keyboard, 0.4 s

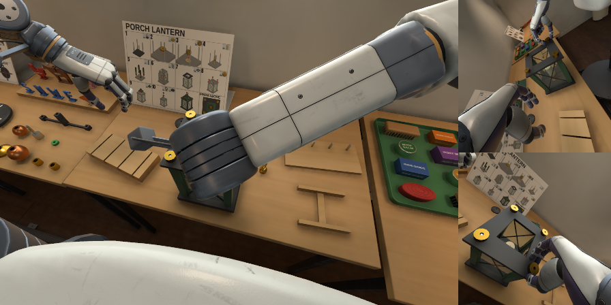R -5 363 219, 0 100 0, 24 0 97, 26, tips 12 25 124, 24 67 125, 6 65 124, -10 41 57, -22 41 52. L -293 345 386, 0 100 0, -100 0 -1, 44, tips 15 -17 124, 24 -77 125, 6 -76 125, -10 -40 66, -21 -39 59. Base. Head 14 55. Camera 1348, 0 82 57, 100 0 0

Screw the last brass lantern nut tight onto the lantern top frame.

R> q46 z4 thumb 2 -1 0 middle 0 2 0 ring 0 -3 3 little 1 -1 3 L> x1
